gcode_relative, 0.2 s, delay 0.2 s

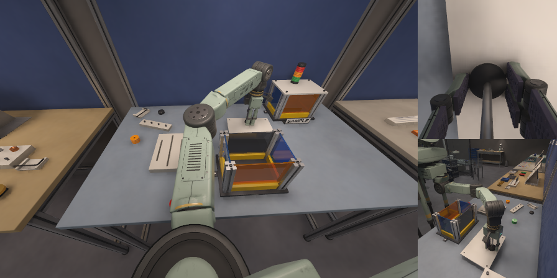R 763 -393 48, 1 0 -100, -97 26 -1, 41. Base. Camera 234 -22 501, 69 -19 -70, -27 -96 0

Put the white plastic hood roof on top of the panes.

G91 G1 X-0.8 Y-0.1 Z2.3 A0.1 B0.1 C0.0 S28.2
